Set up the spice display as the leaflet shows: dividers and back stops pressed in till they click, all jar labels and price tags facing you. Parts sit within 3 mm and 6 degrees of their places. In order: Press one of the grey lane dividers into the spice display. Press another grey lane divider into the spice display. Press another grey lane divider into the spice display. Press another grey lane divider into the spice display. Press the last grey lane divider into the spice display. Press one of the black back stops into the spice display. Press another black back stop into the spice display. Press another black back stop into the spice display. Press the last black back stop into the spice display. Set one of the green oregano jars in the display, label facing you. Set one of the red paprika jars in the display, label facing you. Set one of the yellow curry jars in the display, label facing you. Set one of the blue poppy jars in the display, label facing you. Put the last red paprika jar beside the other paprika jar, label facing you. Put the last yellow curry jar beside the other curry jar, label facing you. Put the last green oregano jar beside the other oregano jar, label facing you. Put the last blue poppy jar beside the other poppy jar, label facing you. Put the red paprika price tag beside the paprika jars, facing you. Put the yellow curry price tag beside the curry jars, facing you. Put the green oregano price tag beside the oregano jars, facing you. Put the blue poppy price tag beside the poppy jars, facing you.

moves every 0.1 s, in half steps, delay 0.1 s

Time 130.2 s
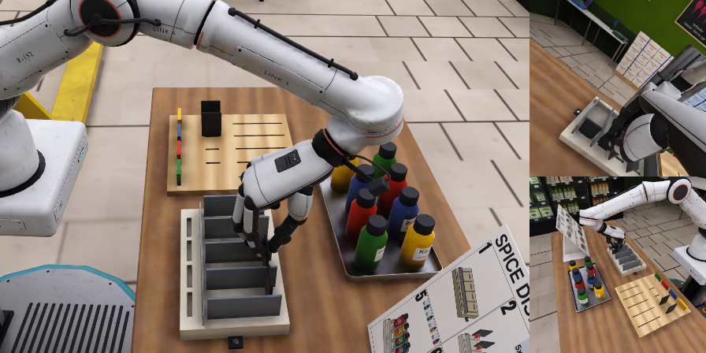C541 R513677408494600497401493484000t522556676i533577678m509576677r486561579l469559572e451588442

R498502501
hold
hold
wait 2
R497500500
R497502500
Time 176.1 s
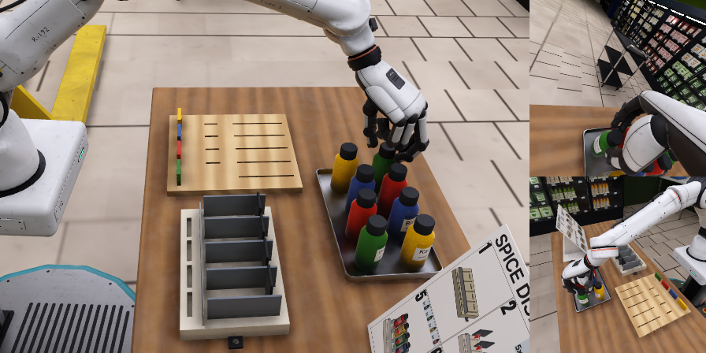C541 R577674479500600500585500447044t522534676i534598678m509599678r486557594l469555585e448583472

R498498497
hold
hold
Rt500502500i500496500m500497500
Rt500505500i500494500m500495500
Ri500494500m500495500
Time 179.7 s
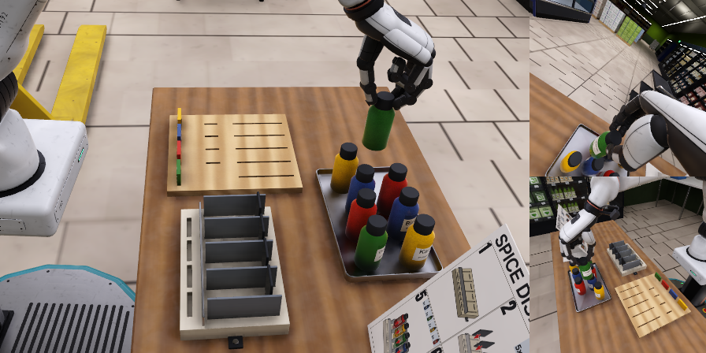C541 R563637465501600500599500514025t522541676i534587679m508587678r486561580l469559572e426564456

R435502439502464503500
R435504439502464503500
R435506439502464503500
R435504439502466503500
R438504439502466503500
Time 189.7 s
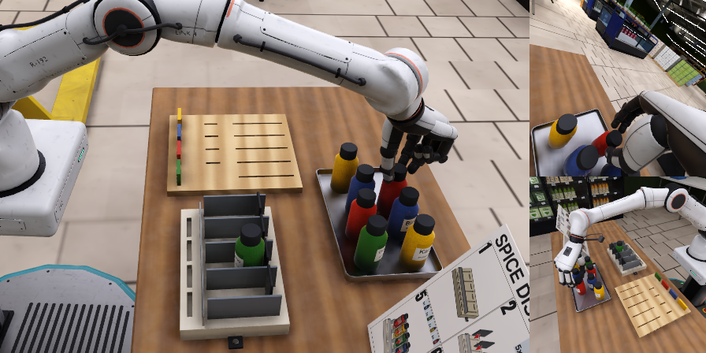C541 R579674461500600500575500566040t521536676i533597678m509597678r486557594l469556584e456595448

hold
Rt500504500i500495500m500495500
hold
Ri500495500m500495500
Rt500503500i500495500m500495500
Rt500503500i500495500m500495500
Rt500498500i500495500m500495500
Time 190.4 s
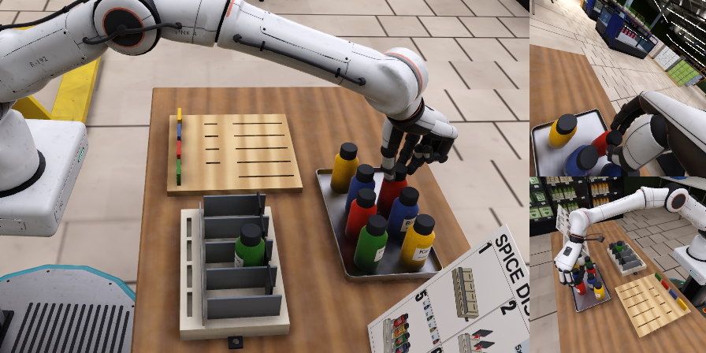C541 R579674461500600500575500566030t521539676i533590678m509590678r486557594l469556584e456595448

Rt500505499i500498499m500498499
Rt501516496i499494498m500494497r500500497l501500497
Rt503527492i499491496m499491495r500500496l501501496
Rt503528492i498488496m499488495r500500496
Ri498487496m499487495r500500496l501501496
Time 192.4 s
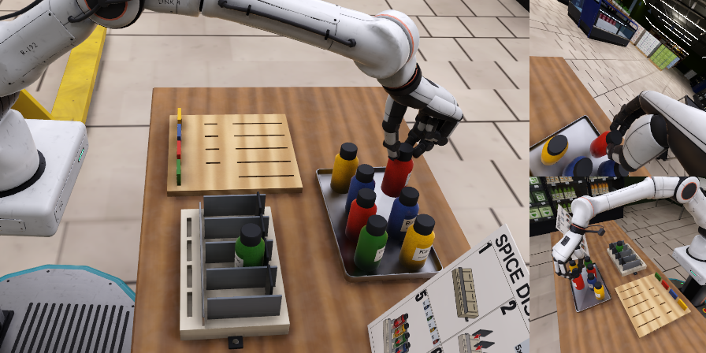C541 R579660461500600501591500541026t522542676i534589678m508588678r486560580l469560572e448583452

R497460500497536500500
R497460500497536500500
R498458501498538501500
R498458501498536501500
R499460498497536500500
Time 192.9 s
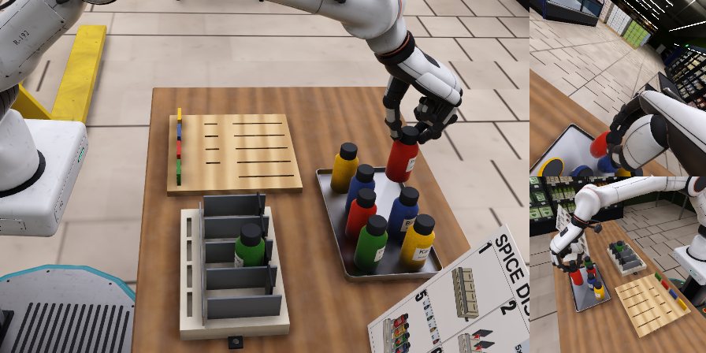C541 R580649461499600501600500507026t522542676i534589678m508588678r486560580l469560572e443577456

R494460499497536500500
R490460497497536500500
R484464495497536500500
R474474492498536501500
R466484490498534501500
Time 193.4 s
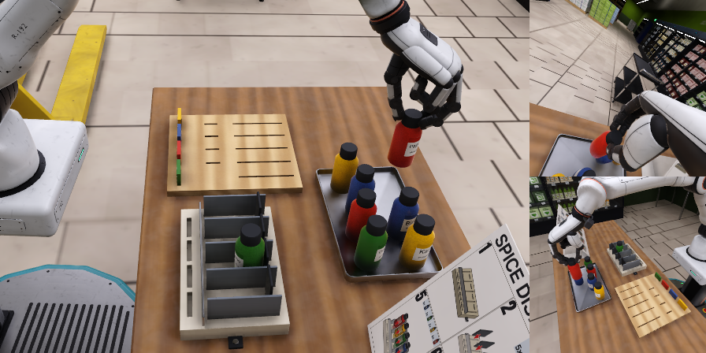C541 R577640460500600501596500473025t522542676i534589678m508588678r486560580l469560572e439573460

R462492488498536501500
R459496488497536500500
R459500488498536501500
R458500491497536502500
R459500488498536504500
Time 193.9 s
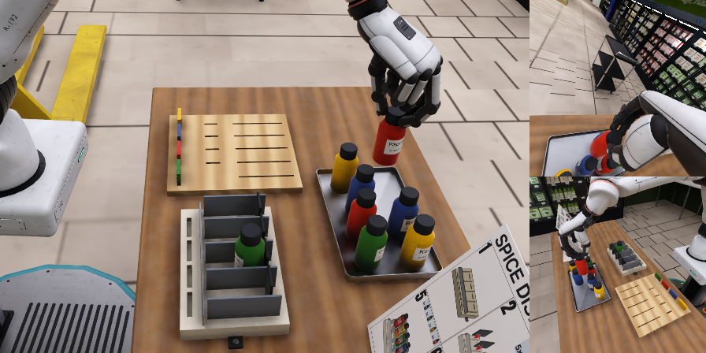C541 R567639457502600501580499440025t522542676i534589678m508588678r486560580l469560572e433568463

R459500488500538503500
R461500487500538503500
R462502488498536504500
R461502487498536504500
R459502488498536504500
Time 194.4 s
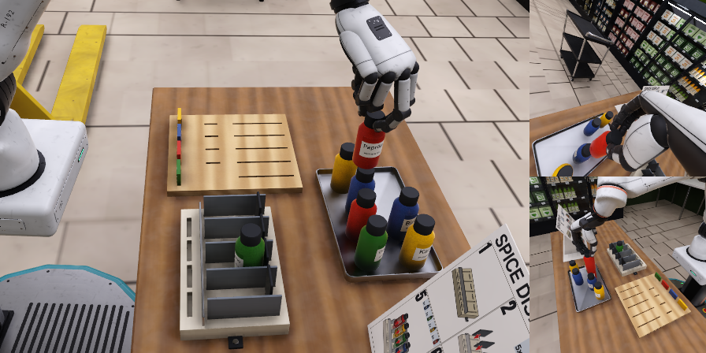C541 R558639454502600500557499418025t522542676i534589678m508588678r486560580l469560572e431567465

R456502488500536503500
R456504488500536503500
R458502486500538503500
R459502488498538504500t501525492i498486496m500488495r499501499
R457502489498536504500
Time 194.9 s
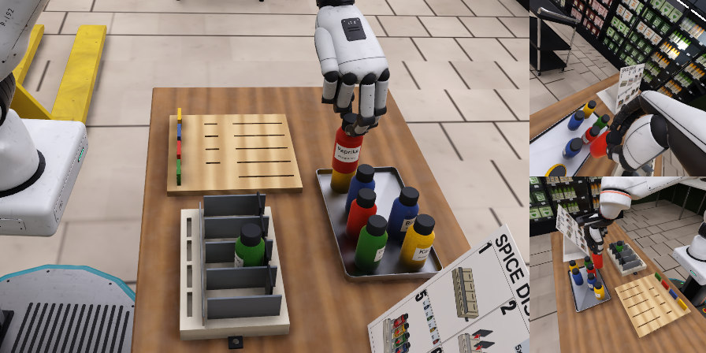C541 R547639451502600500526499403025t522542676i534589678m508588678r486560580l469560572e430567466

R457502489500536503500
R458502486501538504500
R458502486501536504500
R458504486500536503500
R456502488500538503500
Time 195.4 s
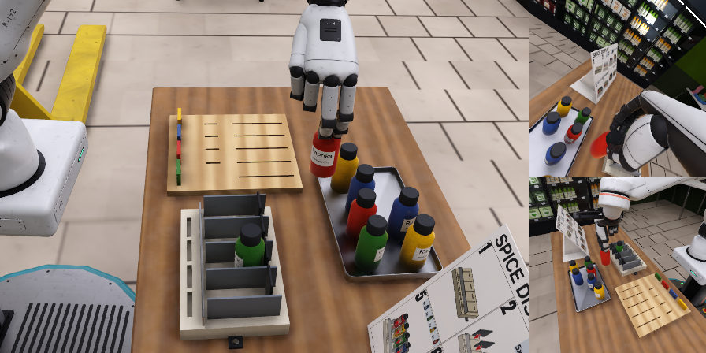C541 R535640447502600499488499401025t521542676i534588678m509588678r485561579l469560572e431567466

R457502489501536504500
R456502488501536504500
R457502485500538503500
R455502486500538503500
R455502486501536504500
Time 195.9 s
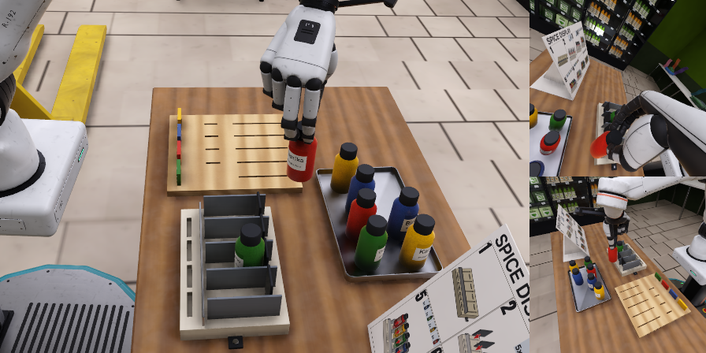C541 R525641444502600498458499409025t521542676i534588678m509588678r485561579l469560572e431568464

R455502486502536503500
R455502486501536502500
R455502486500536503500
R455502486501534504500
R459504488502532503500
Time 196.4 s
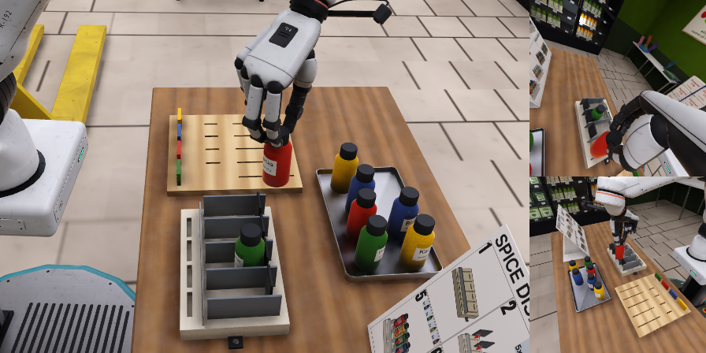C541 R513641441501600498428499430025t521542676i534588678m509588678r485561579l469560572e430566461

R460504490501530502500
R463506490501526502500
R463508490501524502500
R467514489501518502500
R471522491501512502500
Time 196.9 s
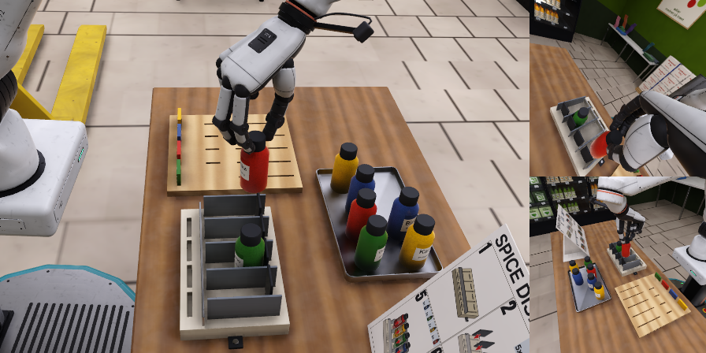C541 R504643438500600498415500448025t521542676i534588678m509588678r485561579l469560572e427564459

R480528493501506502500
R490528497
R494524499
R496518501
R497510500
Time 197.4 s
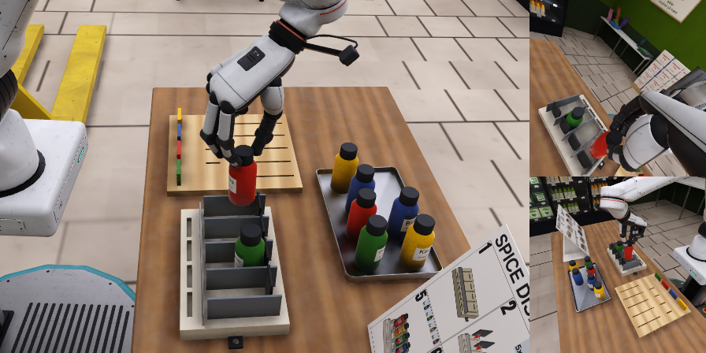C541 R501651437499600499413499451025t521542676i534588678m509588678r485561579l469560572e427564458

Rt503525492i497486495
R497498500500500500500
hold
hold
hold
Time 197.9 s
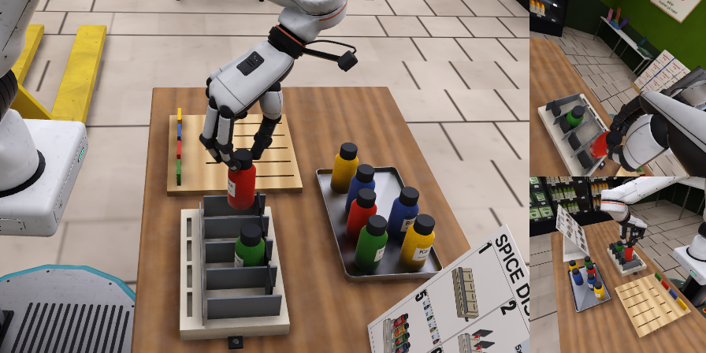C541 R501652437499600499413499451025t521542676i534588678m509588678r485561579l469560572e427565458

R499504498500498500500
R499510498499496498500
R500514500499496498500
R500514500499496498500
R500520500
R500524500
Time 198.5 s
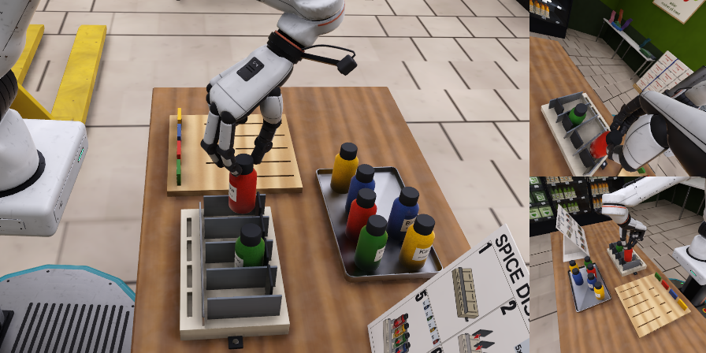C541 R501656437500600498414499448025t521542676i534588678m509588678r485561579l469560572e428565459

R500524500500500500500
R500524500
R500524500
R500522497
R499518498
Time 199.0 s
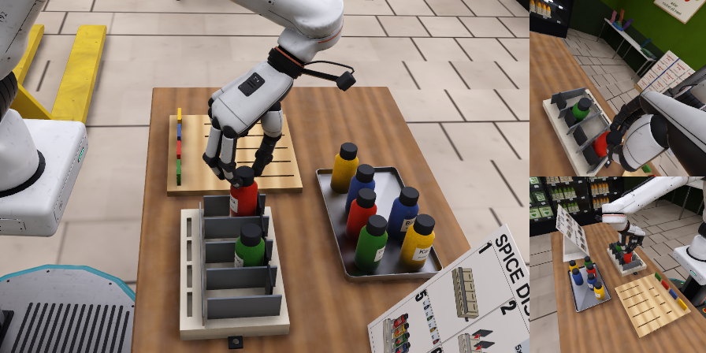C541 R502663437500600498414498448025t521542676i534588678m509588678r485561579l469560572e430567459

R500516500
R498514501
R497512500
R497506500
R497504500
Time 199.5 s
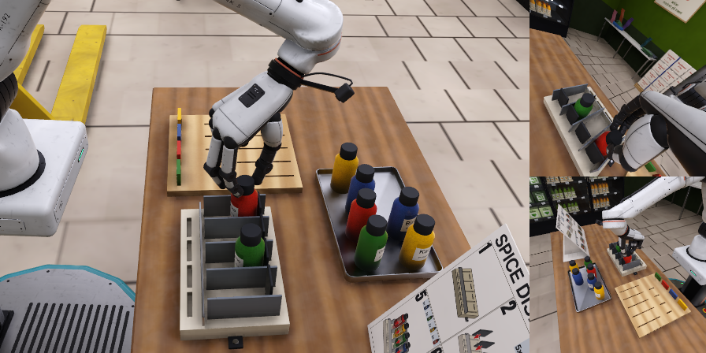C541 R502667437500600498414499448025t521542676i534588678m509588678r485561579l469560572e432567459

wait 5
Rt501513497i499493498m500494498
Rt500499500i500499500m500499500
Ri500501500m500501500
Rt500499500i500502500m500502500
Rt500499500i500502500m500503500
Rt500498500i500503500m500503500
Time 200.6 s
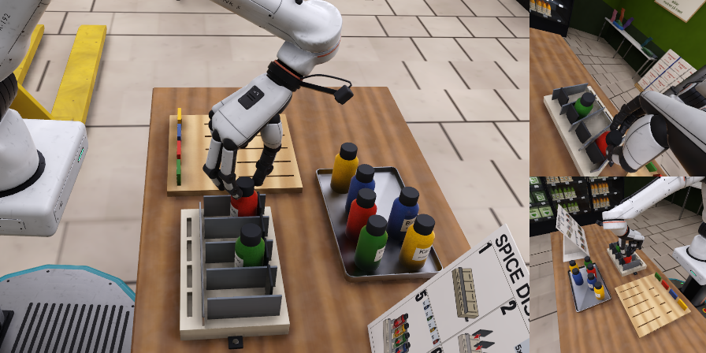C541 R502668437500600498414499448031t521539676i534591678m509591678r485561579l469560572e432567459

Rt500495500i499507500m500507500r500498505l501498504
Rl500498504
R499498498t500498500i500504500r501496506l501497508
Rr500498507l500499505
Rr500499506l500500505
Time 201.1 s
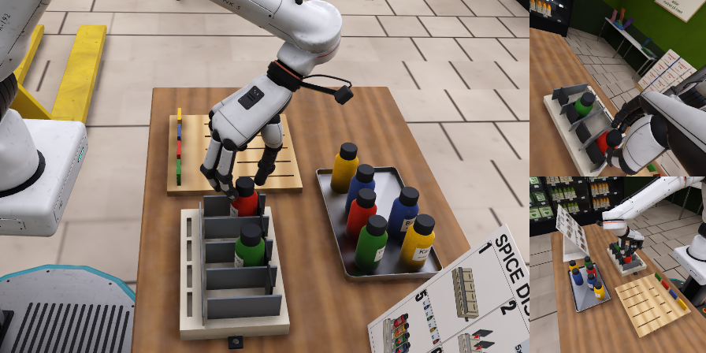C541 R502668437500600498414499448041t521535676i534598678m509598678r486557588l469557580e432568459

Rr500501505l500500502
Rr500500503l501500502
Rr500500503l501500502
Rl501500502
R497494500l500499502
R497484500
